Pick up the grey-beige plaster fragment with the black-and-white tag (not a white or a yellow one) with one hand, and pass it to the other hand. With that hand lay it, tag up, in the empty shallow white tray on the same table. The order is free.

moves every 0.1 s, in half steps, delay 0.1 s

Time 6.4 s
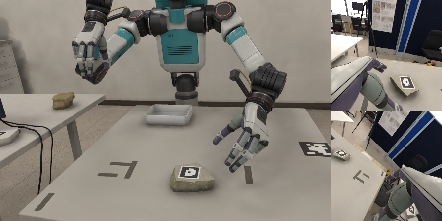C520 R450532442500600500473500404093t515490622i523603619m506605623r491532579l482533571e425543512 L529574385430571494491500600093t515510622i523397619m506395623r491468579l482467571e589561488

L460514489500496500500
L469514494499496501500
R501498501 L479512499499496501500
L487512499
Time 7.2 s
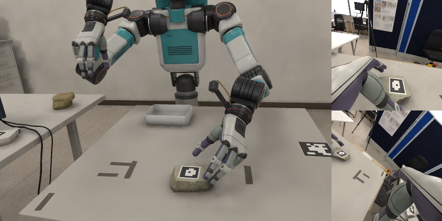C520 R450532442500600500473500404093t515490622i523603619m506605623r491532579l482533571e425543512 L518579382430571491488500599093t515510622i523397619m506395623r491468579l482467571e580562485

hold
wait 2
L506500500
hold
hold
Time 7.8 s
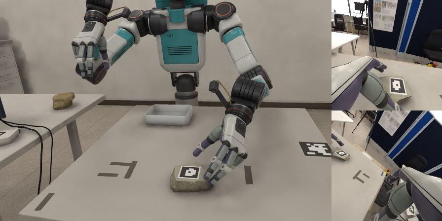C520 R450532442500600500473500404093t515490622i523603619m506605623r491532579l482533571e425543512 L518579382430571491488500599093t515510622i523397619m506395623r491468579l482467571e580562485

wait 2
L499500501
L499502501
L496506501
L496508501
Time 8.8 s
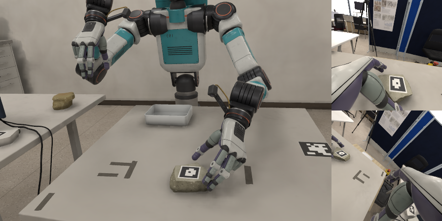C520 R450532441500600500473500404093t515490622i523603619m506605623r491532579l482533571e425543512 L517582381430571491488500599093t515510622i523397619m506395623r491468579l482467571e579562486

L496508501
R499500499 L496510499
L496508499
L497506500
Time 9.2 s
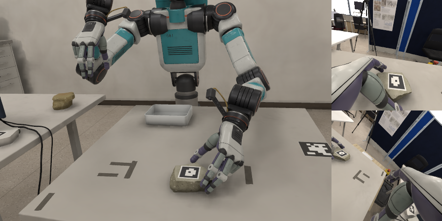C520 R450532442500600500473500404093t515490622i523603619m506605623r491532579l482533571e425543512 L516584382430571491488500599093t515510622i523397619m506395623r491468579l482467571e578563486

L497506500501500499500
R501498501
L497500503
hold
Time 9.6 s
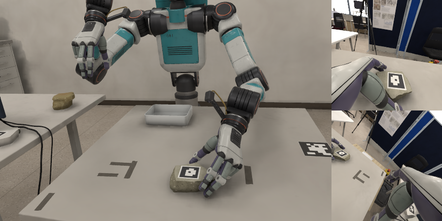C520 R450532442500600500473500404093t515490622i523603619m506605623r491532579l482533571e425543512 L515586382430571492488499599093t515510622i523397619m506395623r491468579l482467571e577563486

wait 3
L500498500
hold
R500500500
L500498500
hold
hold
Lt500497500i500502501m500502500
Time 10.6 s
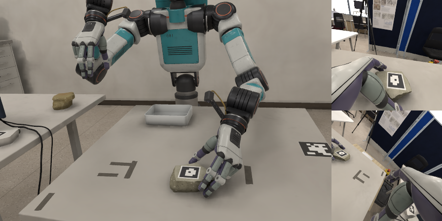C520 R450532442500600500473500404093t515490622i523603619m506605623r491532579l482533571e425543512 L515586382430571492488499599093t515510622i523397619m506395623r491468579l482467571e577563486

Lt500495500i500504501m500505500
Lt500495500
Lt500495500m500505500
Lt500495500m500505500
Lt500495500i500503501m500505500
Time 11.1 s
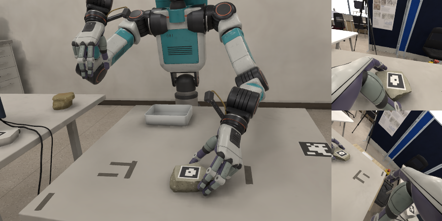C520 R450532442500600500473500404093t515490622i523603619m506605623r491532579l482533571e425543512 L515586382430571492488499599088t515503622i523401620m506401623r491468579l482467571e577563486

Lt500495500i500506502m500505500
Lt500495500i500509502m501505500
Lt500496500i500510502m501505500
Lt500501500i500501500m500505500
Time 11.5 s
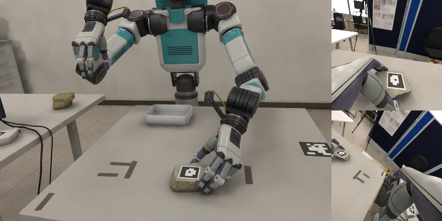C520 R450532442500600500473500404093t515490622i523603619m506605623r491532579l482533571e425543512 L515586382430571492488499599076t515498622i523408622m506407623r491468579l482467571e577563486

Li500501500m499500500
Lt500493500i500507501m500503500r500500498l501500499
Lt501480499i500514501m500510499r500501496l501501496
Lt501469497i499518501m500516499
Lt502468496i499517500m500517498r500501496l502501496
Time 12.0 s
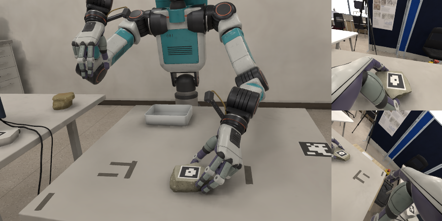C520 R450532442500600500473500404093t515490622i523603619m506605623r491532579l482533571e425543512 L515586382430571492488499599073t515498622i523412623m506408623r491468578l482467570e577563486

Lt502467495i499518499m499517498r500501496l502500496
Lr500501496l502500496
Lr500501496l501501496
L500498500t502468496i498518500r500501496l500501496
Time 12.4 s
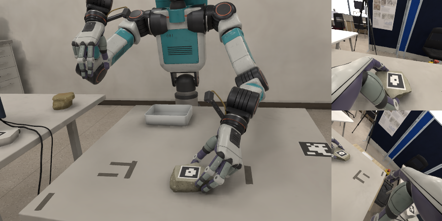C520 R450532442500600500473500404093t515490622i523603619m506605623r491532579l482533571e425543512 L515586382430571492488500599070t515496622i524414623m506409623r491470573l483468564e577563486

hold
L500496500r500501496l500500497
L500492503m500517498r500501496l501500497
L500486503
L500482503r500500496
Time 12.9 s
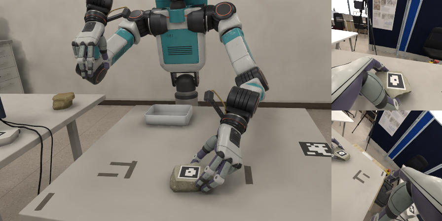C520 R450532442500600500473500404093t515490622i523603619m506605623r491532579l482533571e425543512 L515585382431571492488499599070t515496623i523413623m506409623r492471568l483469558e577563486

L499478501
L499478501
L499478501
L499482501
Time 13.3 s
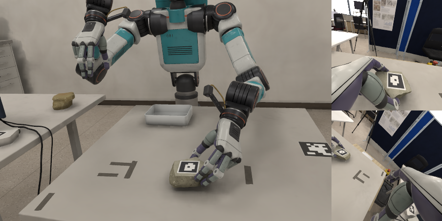C520 R450532442500600500473500404093t515490622i523603619m506605623r491532579l482533571e425543512 L515582382431572492488499599070t515496623i523414623m506409623r492472566l484469557e578562485

L499488501r500500497
L500490503
hold
hold
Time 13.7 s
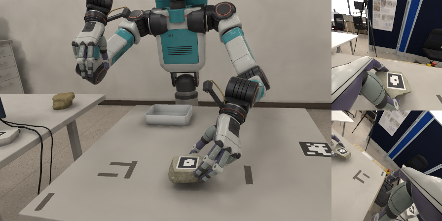C520 R450532442500600500473500404093t515490622i523603619m506605623r491532579l482533571e425543512 L514579382431572492488499599070t515496623i523414623m506409623r492472565l484469556e578562485

hold
R504500496 L499494504
R510502490500498500500e496490499 L497488506499500501500
R518504482499496499500e490482496 L496482510
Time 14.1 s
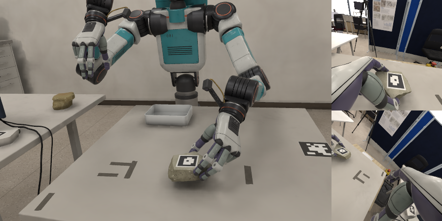C520 R451532441500600500473500404093t515490622i523603619m506605623r491532579l482533571e426543512 L514578383430571492488500599070t515496623i523414623m506409623r492472565l484469556e578562485

R524504473499494496500e492480494 L496478516500502500500
R531508463499494496500e500480489 L494474520501504501500
R536512459499494496500e514486483 L494468523500504503500
R541516456500492494500 L491468528
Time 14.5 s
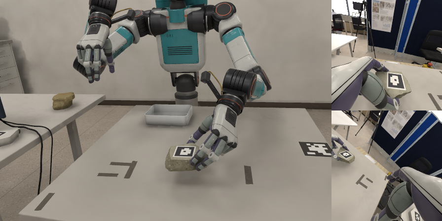C520 R457534434502600500477500403093t515490622i523603619m506605623r491532579l482533571e424539510 L513573386430571493489499599070t515496623i523414623m506409623r492472565l484469556e579562486

R544518456499490493500 L490468532499504501500
R547520456497490494500 L489468537
R548522458497490494500 L487472541500504503500
R547522462497490494500 L484476544500504503500
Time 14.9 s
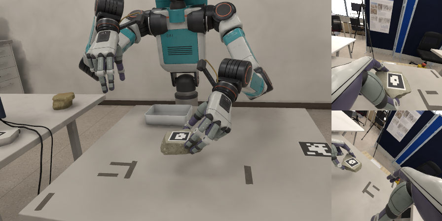C520 R467539424507600500485501401093t515490622i523603619m506605623r491532579l482533571e431538506 L510567394429570494491500600070t515496623i523414623m506409623r492472565l484469556e582564488

R545524466497488494500e520496489 L486482545500504503500
R544524470499488493500e509490492 L487486547500504503500
R541524476499490493500e513498493 L487488547500504503500
R537526480499490493500e518508496 L487492541
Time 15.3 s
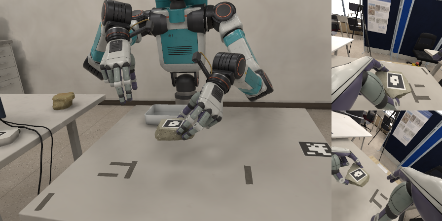C520 R477544416512599500494501400093t515490622i523603619m506605623r491532579l482533571e436537503 L507563404428569496494500600070t515496623i523414623m506409623r492472565l484469556e584567492

R535526485497492494500 L489492534500504500500
R531524489497492494500 L491494525
R527520493499492496500 L497496517
R521516496499494496500
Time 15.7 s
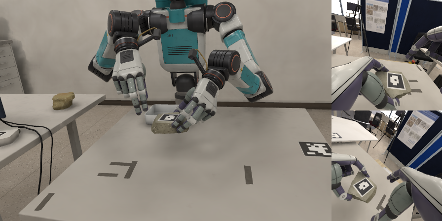C520 R485550413516599500500500400093t515490622i523603619m506605623r491532579l482533571e441539502 L505562411427569497496500600070t515496623i523414623m506409623r492472565l484469556e585569495

R520514497499494496500
R513510499
R506504500499498499500 Lt503468495r500499498
R501500501
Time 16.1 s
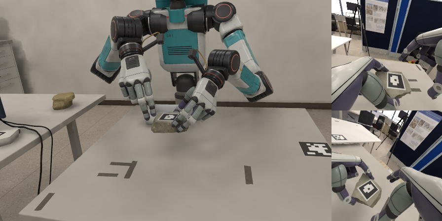C520 R488553412518598501504500400093t515490622i523603619m506605623r491532579l482533571e443541502 L505562411427569497496500600070t515496623i523414623m506409623r492472565l484469556e585569495

hold
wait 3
R500498503
hold
hold
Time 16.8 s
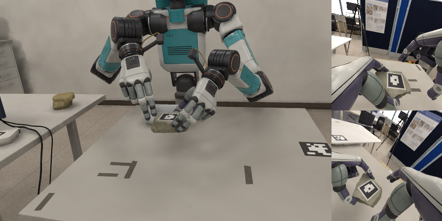C520 R488553412518598500504499400093t515490622i523603619m506605623r491532579l482533571e443541502 L505562411427569497496500600070t516496623i524413623m506409623r492471564l484469556e585569495

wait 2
R503502500
R506504500
R507508499
R506508500
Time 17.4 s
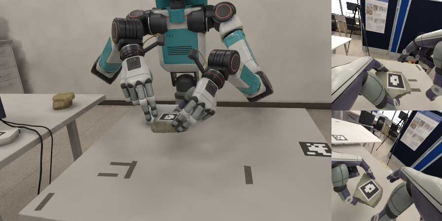C520 R489554412518598500504499400093t515490622i523603619m506605623r491532579l482533571e443542502 L505562411427569497496500600070t516496623i524413623m506409623r492471564l484469556e585569495

R507508501t500502500i500499501m500498500
R507508501t500504501r500500498l501500500
R507508501t500513502i500494502m500493501r500499496l501499497
R506508500t500501500i500501500m500499500r500500499l501500500
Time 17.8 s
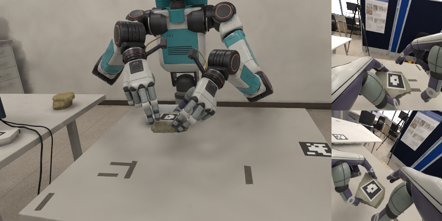C520 R491556412518598500504499400093t515493622i523602620m506603623r491532579l482532571e444543502 L505562411427569497496500600070t516496623i524413623m506409623r492471564l484469556e585569495

R506508500t500507501i500497501m500496501r500499498l500500499
R506510500t500495498i500499500m500501499r500500501l500500502
R507510501501500499500t500501500m500499500l500500501
R507508501t500510500i500494501m500494500r500499497l501500499
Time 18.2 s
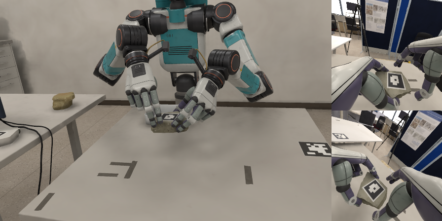C520 R492558412518598500504499400086t515498623i523599620m506600624r491531577l482532569e445544502 L505562411427569497496500600070t516496623i524413623m506409623r492471564l484469556e585569495

R506508500t501521501i500490502m500489501r500499496l502499496
R504508501t501521500i500490502m500488500r500499497l502500497
R504508501t500509500i500496501m500495500l501500499
R506508500t500496499i500504499m500504499r500500501l500501502
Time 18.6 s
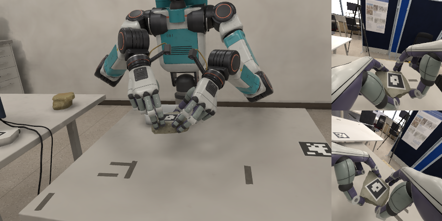C520 R493560412519598501504500400064t515510623i523589622m506589624r491530575l483531567e446545503 L505562411428569497496500600069t516496623i523413623m506409623r492471564l484469556e585569495

R500496500t500488499i500508499m500509500r500501502 L500498503
Rt501487499r500501502 Lt501469495m501518498l500500501
Rm500504500l500501502
Rt500496499l500500502
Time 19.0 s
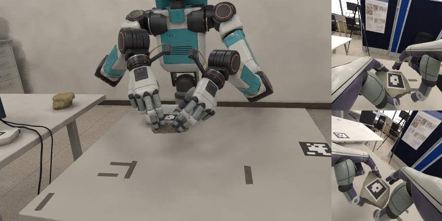C520 R493560412519598501504500400083t515499623i523597621m506597624r492531578l482532568e446545503 L505562411427569497496500600069t516496623i524413623m506409623r492471564l483469556e585569495

Rl500500502
L500496500
hold
R501502499
R503506500
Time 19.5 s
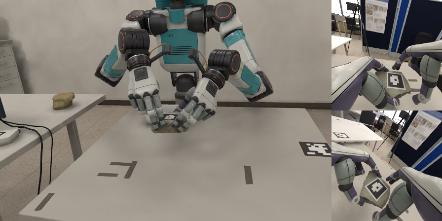C520 R493560412519598501504500400085t515497622i523597621m506598623r491531578l482532570e446545503 L505562411427569497496500600069t515496623i524413623m506409623r492471564l483469556e585569495

R506506500
R506506500
R504506499501500501500
R503506500
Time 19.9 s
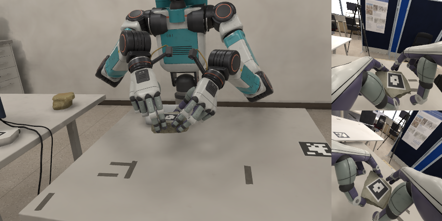C520 R494562412519598501504500400085t515497622i523597621m506598623r491531578l482532570e447545503 L505562411427569497496500600069t515496623i524413623m506409623r492471564l483469556e585569495

R503502500
hold
hold
Rt500502500i500499500
Rt500505500i500496501m500496499
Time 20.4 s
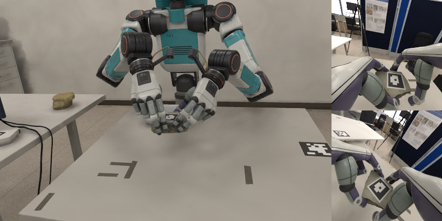C520 R494563411518598502504501400085t515497622i523597621m506598623r491531578l482532570e447545502 L505562411427569497496500600069t515496623i524413623m506409623r492471564l483469556e585569495

Rt500506501
Rt500505500i500499500m500496499
Rt500504500i500497501m500495500
Ri500495501m500494501
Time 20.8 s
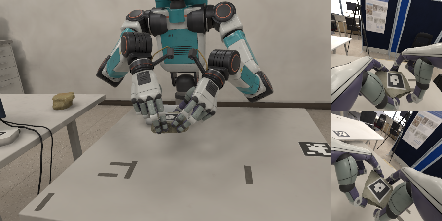C520 R494563411518598501504501400075t515503622i523594622m506593622r491531578l482532570e447545502 L505562411427569497496500600069t515496623i524413623m506409623r492471564l483469556e585569495

Rt500503500m500494501
Rt500503500i500495500m500495500
Rm500495500
Rt500498500i500499500m500495500
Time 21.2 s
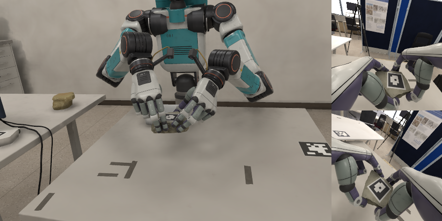C520 R494563411518598501504501400066t515506622i523588623m506586623r491531578l482532570e447545502 L505562411427569497496500600069t515496623i524413623m506409623r492471564l483469556e585569495

Ri500501500m500495500
Rt500511500i500491501r500500498l500500499
Rt501525497i500485500m500489498r500499496l501500497
Rt502536493i499479499m500483496l502499496
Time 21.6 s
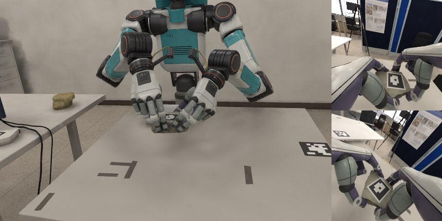C520 R494563411518598501504501400064t515506622i523586623m506584623r491531578l482532569e447545502 L505562411427569497496500600069t515496623i524413623m506409623r492471564l483469556e585569495

Rm500483496r500499496l502499496
Rt502534493i498479499m500481496r500499496l501499496
Rr500499496l501499496
Rr500499496l501499496
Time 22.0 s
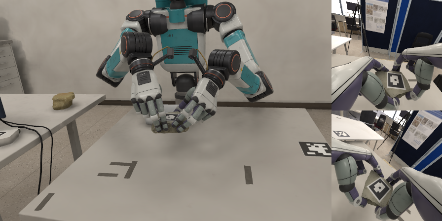C520 R494563411518598501504500400061t515508622i523586623m506583623r492530573l483531564e447545502 L505562411427569497496500600069t515496623i524413623m506409623r492471564l483469556e585569495

Rr500499496l501500496
Rt503534492r500499496 Lt501475497i498515500m500514499
Rr500499496l500500498 Lt500490500i499506500m500505500r500500499
Rr500499496l500500498 Lt500501500i500499500m500499500r500500501l499500500
Lr499500500l500500499
Rr500500496l500501499 Li500499500m500499500r500500499l501500500
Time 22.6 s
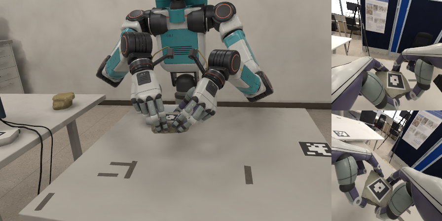C520 R494563411518598501504501400061t515508623i523586623m506583623r492529568l484530559e447545502 L505562411427569497496500600071t515496623i523412623m506408623r492471564l483469556e585569495

L501500501t501500500r500500499l501500500
Lt501502500i500498500m500498500
Lt501506500i500493499m500494500r500500503l500500502
Lt500508499i500490498m500491500r499499507l500500508
